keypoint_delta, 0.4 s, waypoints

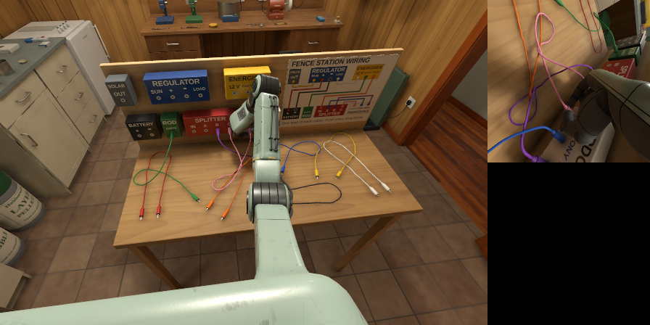R 25 578 685, 29 82 50, -92 38 -10, 0, tips 22 42 129, 25 69 131, 8 54 78, -14 50 70. Base. Head 83 48. Camera 682, 0 74 67, 100 0 0

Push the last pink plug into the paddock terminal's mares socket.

R499499501505499500497502499t500505498i501496498m500500500r500500500 B500500500
